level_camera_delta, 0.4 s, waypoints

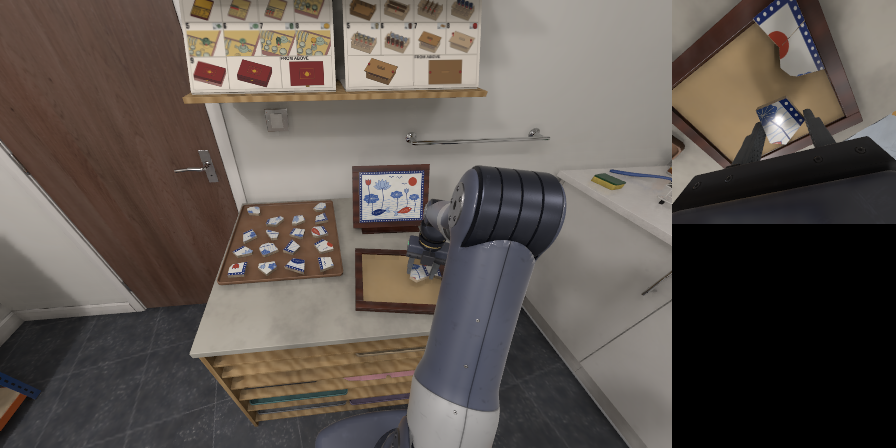R 260 595 495, -1 100 0, 95 1 -30, 56. Base. Camera 1492, 0 63 77, 100 0 0

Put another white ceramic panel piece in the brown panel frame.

R552516492500516500490 B500500500
